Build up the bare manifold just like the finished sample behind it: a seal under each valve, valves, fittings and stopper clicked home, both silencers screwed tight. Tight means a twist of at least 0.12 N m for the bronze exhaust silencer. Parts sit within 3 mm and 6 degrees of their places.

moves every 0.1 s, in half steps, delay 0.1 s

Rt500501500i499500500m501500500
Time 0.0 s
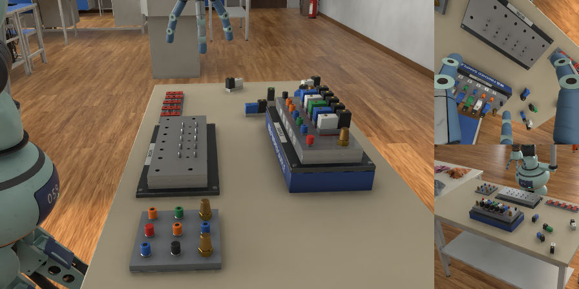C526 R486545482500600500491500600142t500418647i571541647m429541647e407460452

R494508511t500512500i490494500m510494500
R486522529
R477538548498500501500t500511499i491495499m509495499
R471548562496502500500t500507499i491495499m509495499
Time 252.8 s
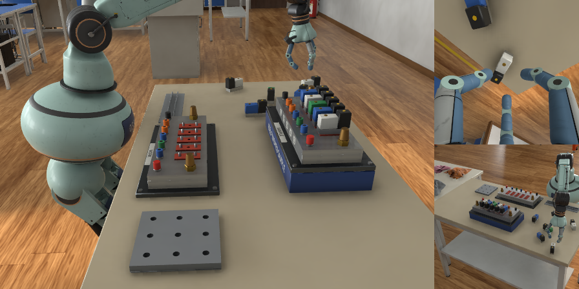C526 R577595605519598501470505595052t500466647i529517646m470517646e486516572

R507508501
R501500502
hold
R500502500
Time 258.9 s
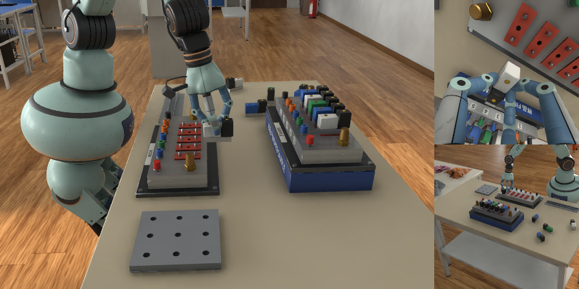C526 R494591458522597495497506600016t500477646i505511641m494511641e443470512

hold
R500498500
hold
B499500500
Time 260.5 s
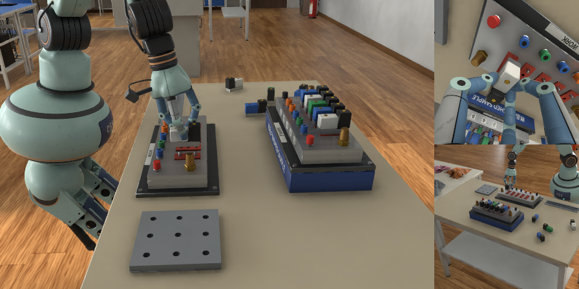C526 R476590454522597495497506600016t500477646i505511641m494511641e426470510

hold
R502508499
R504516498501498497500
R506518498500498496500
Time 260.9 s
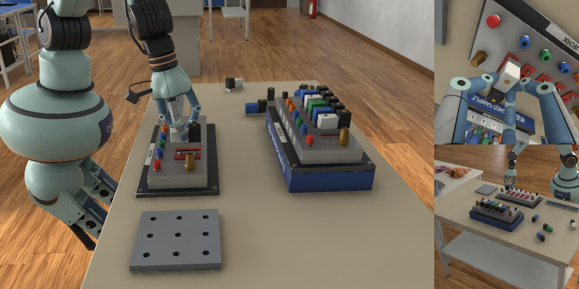C526 R477592454522597495497506600016t500477646i505511641m494511641e426471509

R504516498
R500512500
R500510500502500499500
R500508500
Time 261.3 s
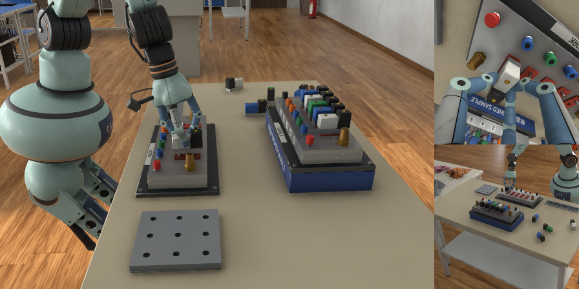C526 R477595454524597495496506600016t500477646i505511641m494511641e428472507

R500508500
R500506500
hold
hold
R500504500
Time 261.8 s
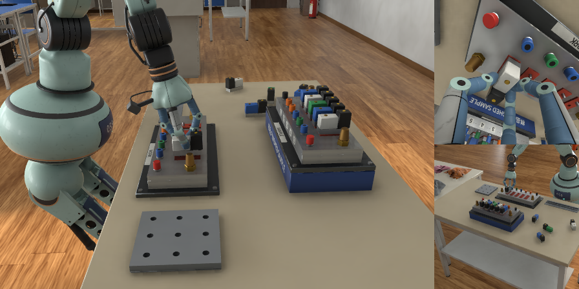C526 R477596454524597496496505600016t500477646i505511640m494511641e428473507

R500506500
R500508500
R500510500
R502516499500500500500
R502522499i483482484
R502524499
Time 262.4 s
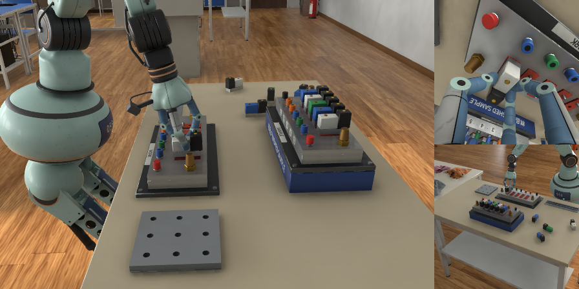C526 R477597454524597495496506600016t500478646i505511640m494511641e428473506

R503522501
R501520502t500529484
hold
R500520500
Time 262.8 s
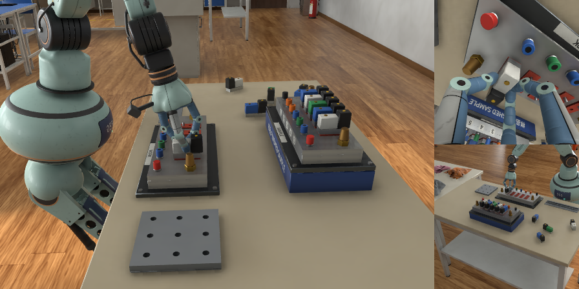C526 R477598454525597495496506600016t500478646i504511640m494511640e429474506

hold
R501518502
R501508502
R501498502
R501496502
hold
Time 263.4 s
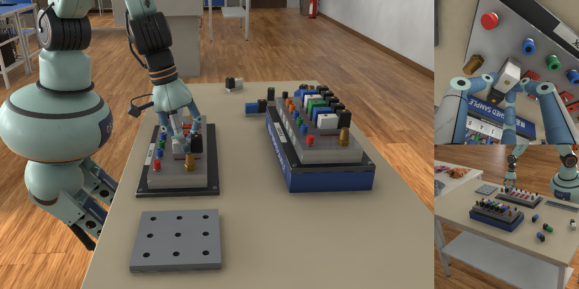C526 R477598454524597495496506600016t500478646i504512640m494511641e429474506

hold
Rt500515493i491491493m509491493
Rt500501500i499500500m501500500
R501494502t500498500i502501500m498501500
R500488500
R500482500t500500499
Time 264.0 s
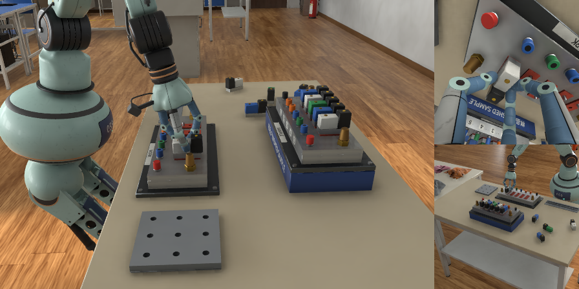C526 R477597454524597496496506600020t500475646i506513641m492513641e429473506

R501476502
R504464509
R509456522500498500500
R523464551498494501500t500501500i508501503m493501503
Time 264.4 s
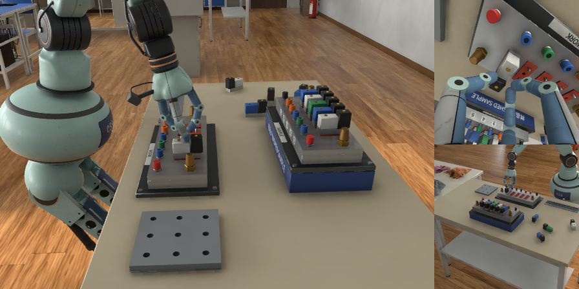C526 R478590455524597495496506600020t500475646i507513641m492513641e426471509

R534474579499490503500t500500501i511500505m490500505
R542486591499486503500i512500505m489500505
R543494595496482502500i508500503m492500503
R545498598496480502500i505500501
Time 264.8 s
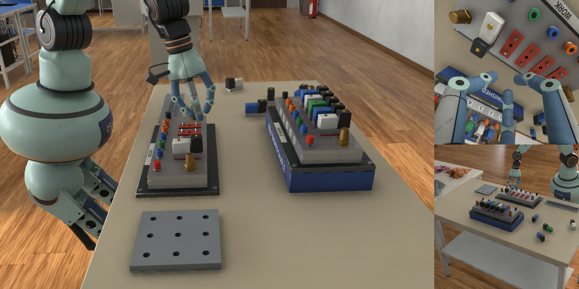C526 R486585473523597496488507599030t500475646i518513645m482512646e425467519

R543500599497480503500i503500501
R542500597497480503500m498500500
R544500597498480501500
R544500597498480501500i501500500
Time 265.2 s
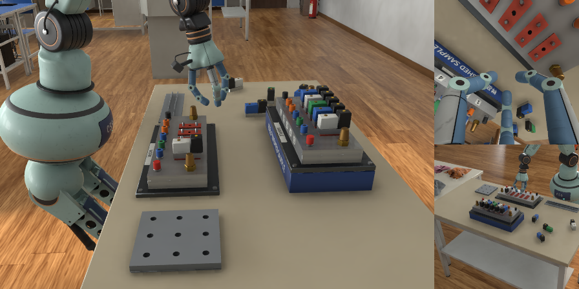C526 R495585494522598495473511596034t500475647i521513646m479513646e426465528

R545500598499480503500
R548500597499480503500
R551500594498480501500
R553500593498480501500
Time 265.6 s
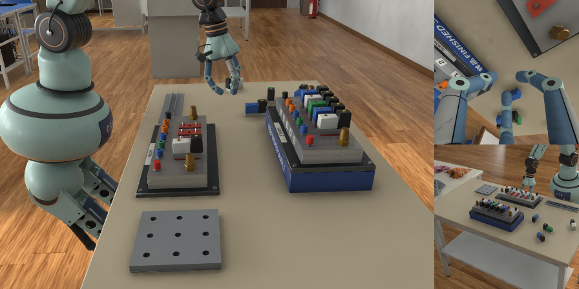C526 R505585516520598496458512590035t500475647i522513646m478513646e429466534

R557500591498480501500
R562502587498480501500
R565502584499480503500
R570500582499480503500
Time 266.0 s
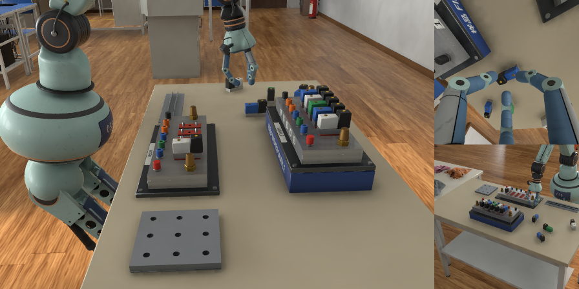C526 R518585536519598497445513582035t500475647i522513646m478513646e436470540

R575500577498480501500
R577502572498480501500
R581502571498480501500
R584500567498480501500
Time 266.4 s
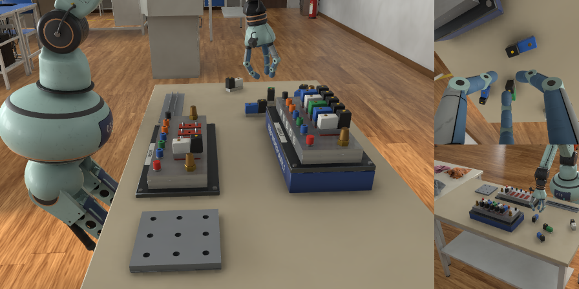C526 R535585553518598498433514573035t500475647i522513646m478513646e447478546

R585500565498480501500
R587506564498480501500
R585512560498482501500
R580526558497484499500
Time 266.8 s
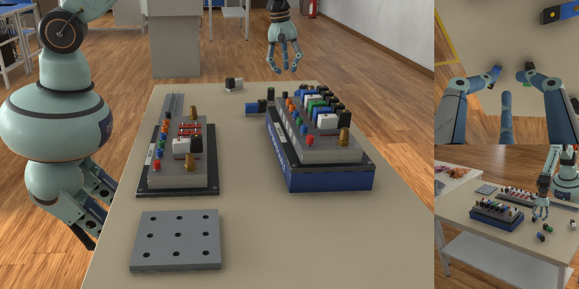C526 R553586567516599498422514561035t500475647i522513646m478513646e460493553

R568538550497486499500
R543548530499490498500
R518550512
R505530502
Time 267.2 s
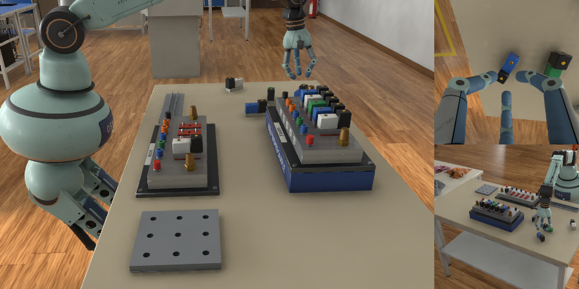C526 R565595576515599498417514554035t500475647i522513646m478512646e471515559

hold
hold
hold
hold
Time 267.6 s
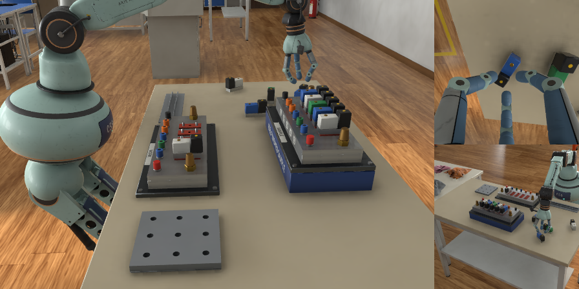C526 R565597576516599498417515554035t500475647i522513646m478512646e472517559

R497514499501500502500t500494500i505503500m495503500
R494530500t500491500i507504500m493504500
R496542500i507504500
R498544501
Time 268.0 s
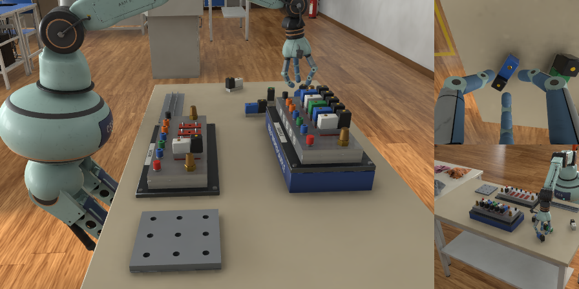C526 R564602576515599499417514554046t500468647i527515646m473515646e472518559

R500540500
R500530500
R500516500
hold
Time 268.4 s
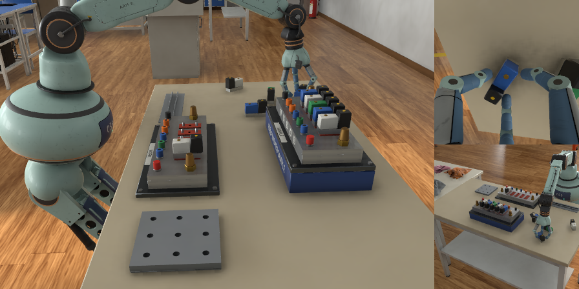C526 R564609576515599499417514554052t500466647i530517646m471516646e474521559

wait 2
Rt500512500i490494500m510495500
hold
Rt500512500i490494500m510494500
Rt500502499i498499499m502499499
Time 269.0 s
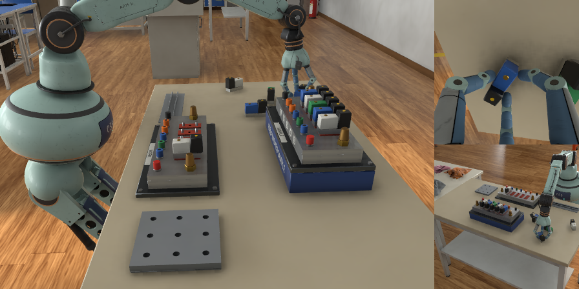C526 R564609576516599499417514554037t500474647i524513647m477513647e474521559

Rt500512494i486491492m513492492
Rt500523487i474484483m525485483
Rt500528484i471481478m529481479
Ri478483483m522482483
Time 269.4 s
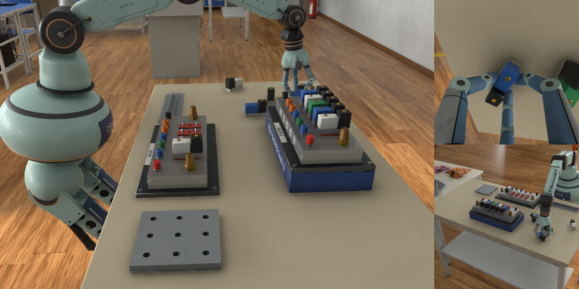C526 R564609576515599499417514554022t500477646i513511643m487512643e474521559

Rt500529484i483483485m518482485
hold
hold
hold
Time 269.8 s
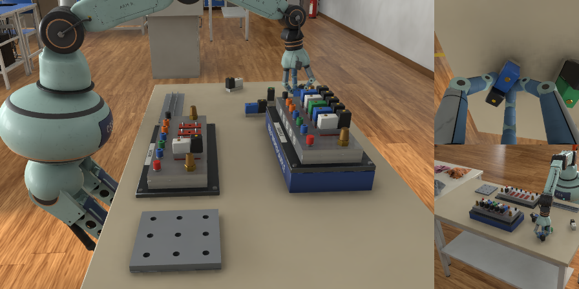C526 R564609576516599499417514554016t500477646i506511640m494512640e474521559

R500490500
R500472500
R494450496
R485432489501504502500
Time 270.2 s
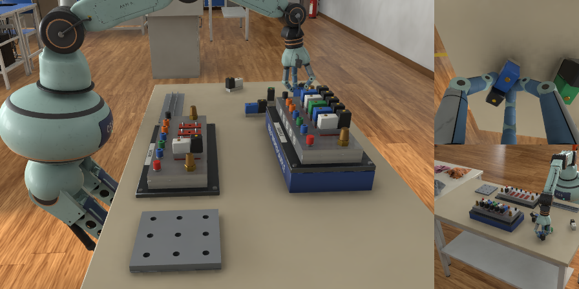C526 R564607576515599499417514554016t500477646i506511640m495511641e473520559

R468428474501510502500
R446442457501514502500
R427458443501518502500
R417476439503522501500
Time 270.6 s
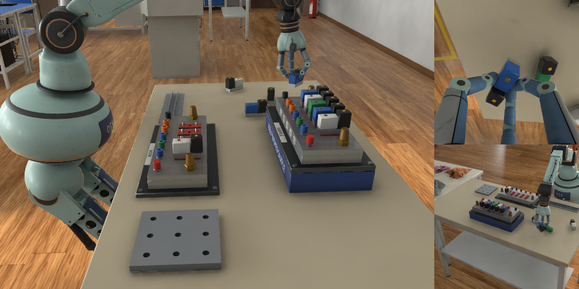C526 R557593571515599498421513560016t500477646i506511640m495511641e467504556

R413490436503522501500
R415496435501520502500i482482484m517481483
R417498435501522502500
R418498432501522502500
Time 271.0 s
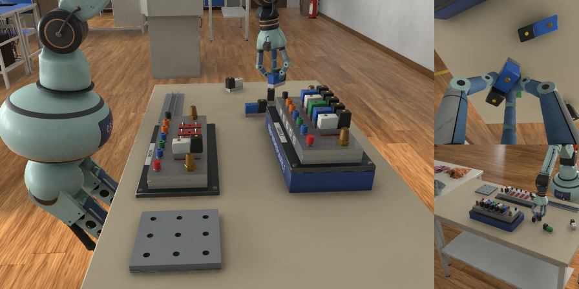C526 R539590557515599498431512572016t500477646i506511640m495511641e455486549

R421498429502520504500
R427498426502520504500
R431500420501522502500
R432500418501522502500
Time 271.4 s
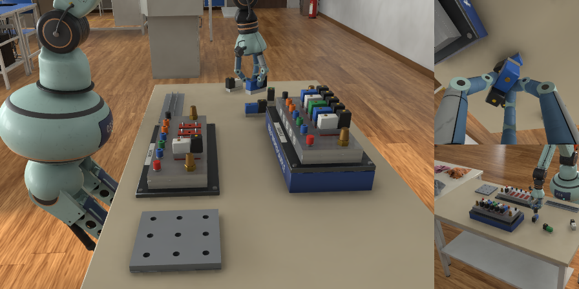C526 R522590541513599497444510582016t500477646i506511640m495511641e444475542

R436498418501522502500
R439498415501522502500
R445500412500520500500
R446500410500520500500
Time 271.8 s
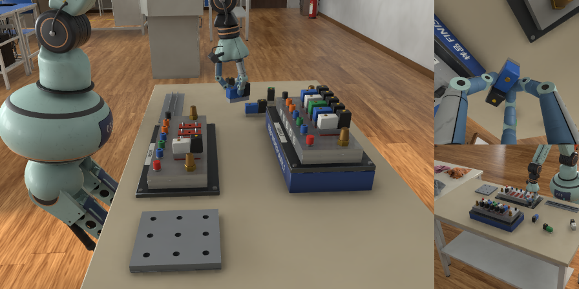C526 R507590523512599496458509591016t500477646i505511640m495511641e436470536

R449498408501520502500
R451498406501522502500
R451500408500522500500
R453500407500520500500
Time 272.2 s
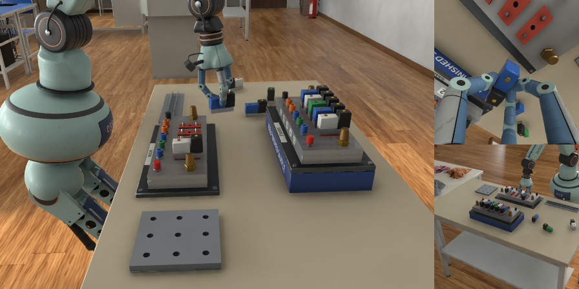C526 R496590502512599496473507596016t500477646i505511640m495511641e431468530

R453500407501520502500
R453500407501522502500
R455500410500520500500
R458504418500516500500
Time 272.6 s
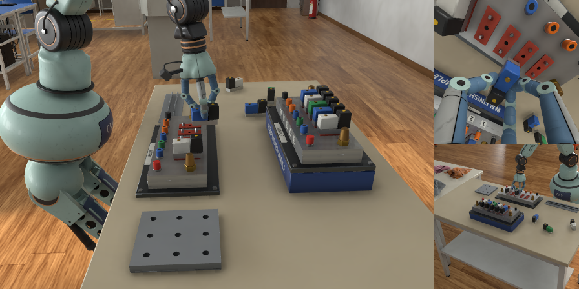C526 R485590481511599495489506599016t500477646i505511640m495511641e429468522

R466508434498510501500t500528485i483481483m517482484
R477514453
R488514477
R496506491
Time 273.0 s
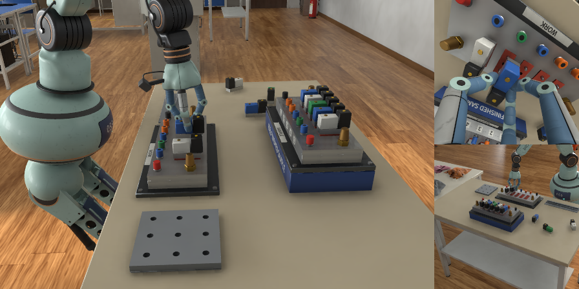C526 R478592466511599495497506600016t500477646i505511640m495511641e428469515

R499500498
hold
hold
R500504500499502498500
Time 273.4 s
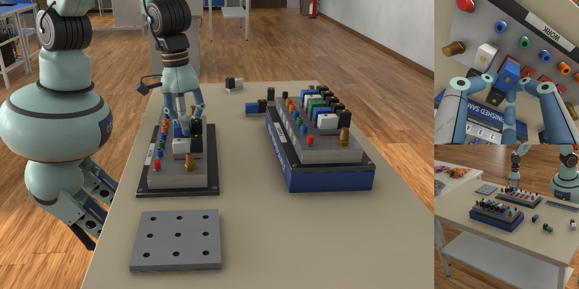C526 R477593465511599494497506600016t500477646i505511640m495511641e429470515

R500508500498502494500
R498510501498502496500
R498510501
R500510500
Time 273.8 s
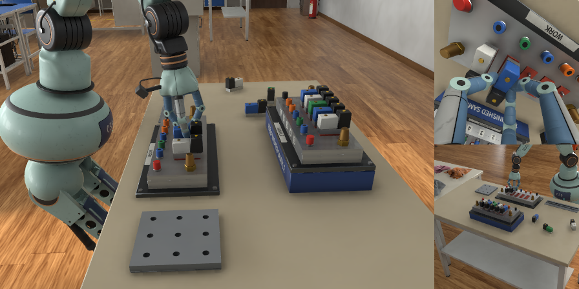C526 R477595465513599493499507600016t500477646i505511640m495511641e429470514

R500508500
R500506500
hold
R500502500
hold
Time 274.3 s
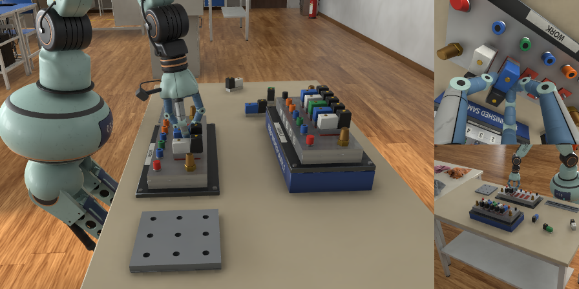C526 R477596465513599493499507600016t500477646i505511640m495511641e429471514

Ri483480483
R500504500
hold
R500506500
R500510500
R500516500500500500500
R500520500
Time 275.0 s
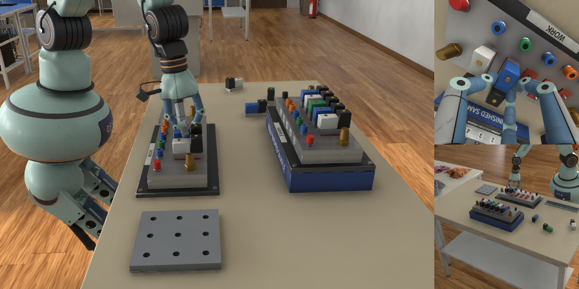C526 R477597465513599493499508600016t500477646i505511640m495511640e430471513

R502522499
R502520499
R500518500t500529484i483482485
hold
hold
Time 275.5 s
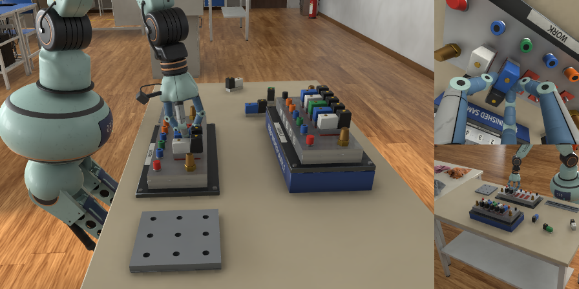C526 R477598465513599492498508600016t500477646i505511640m495511640e430471513

R500506500
R500498500
R500496500
hold
hold
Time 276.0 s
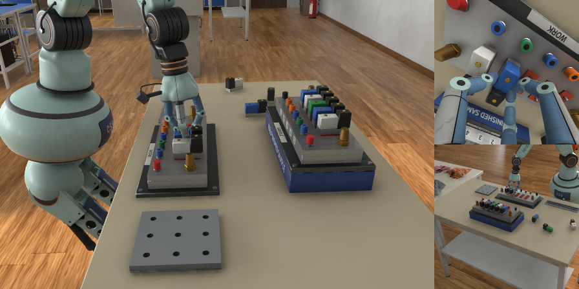C526 R477598465513599493498508600016t500477646i505511640m495511641e430471513

Rt500515493i491491493m510491493
Rt500501500i499500500m501500500
R498494501t500498500i502501500m498501500
R498488501
R500482500
R501476502
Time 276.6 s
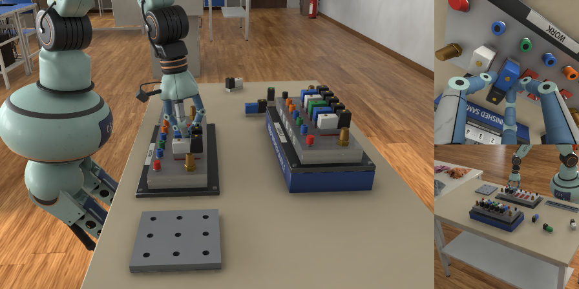C526 R477596465513599493499507600021t500474646i507513641m492513641e429471514

R506464508
R514456523500502500500i503501501m497501501
R529464549503510501500t500501500i508501503m492501503
R546476574504522500500t500500501i511500505m489500505
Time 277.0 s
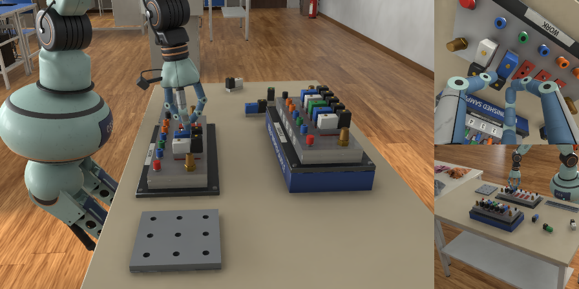C526 R478589467513599492499508600021t500475646i508512641m492513641e426468518

R555486588505532502500i510500505m490500504
R555494592507540501500i507500503m493500503
R555500592507544501500i504500501m496500501
R557500591507544501500
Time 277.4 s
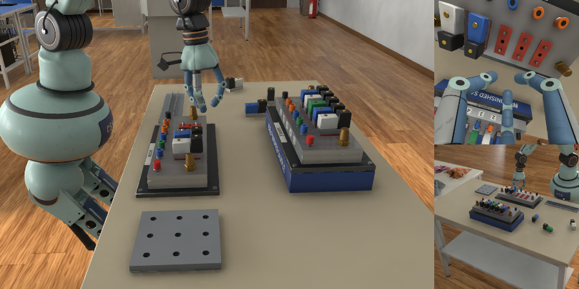C526 R489585485510599493522504598031t500475647i519513646m481513646e428466526

R558500593507544501500i502500500
R557500591507544501500m499500500
R557500591507544501500
R555502592507546501500
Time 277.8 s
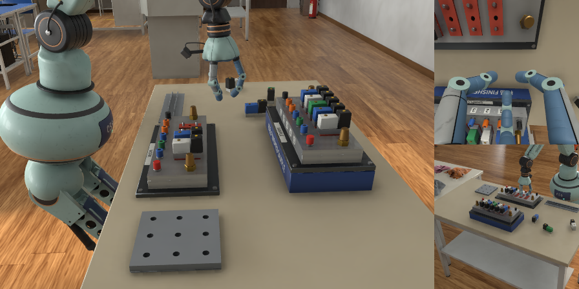C526 R501585506506600495552501585034t500475647i522513646m479513646e433468531

R554502590505544502500
R558502593505544502500
R557500591505544502500
R555500592505544502500
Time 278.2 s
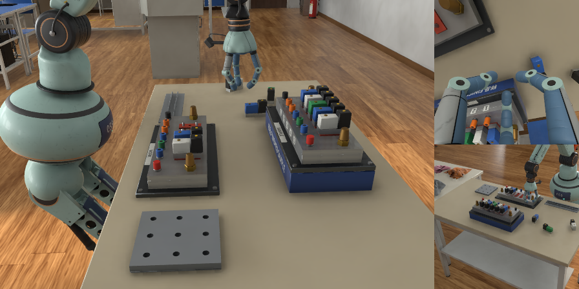C526 R514585526503600496578500563034t500475647i522513646m478513646e441473537

R554500590503544503500
R556502589503544503500
R557502591503544503500
R557502591503544503500
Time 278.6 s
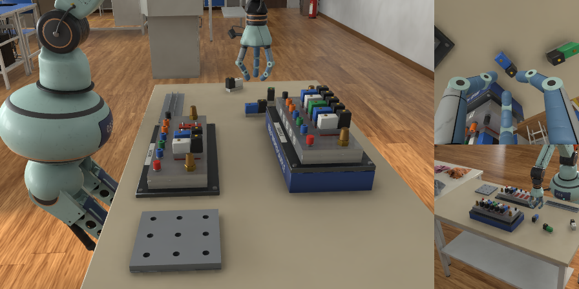C526 R526585547499600498594502533034t500475647i522513646m478513646e450481544

R557506591502544504500
R557512591502544504500
R549528582501538502500
R541542568501532502500
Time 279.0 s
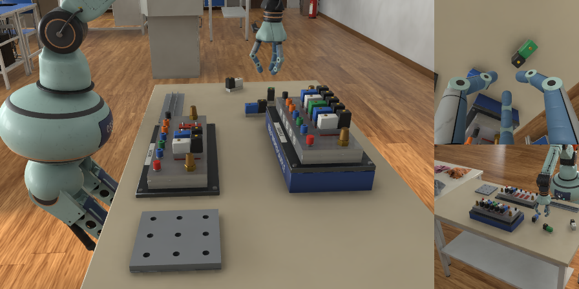C526 R538586567495600500600505500034t500475647i522513646m478513646e461494553

R525550540501518502500
R511550515502508499500
R503532501
R499510498
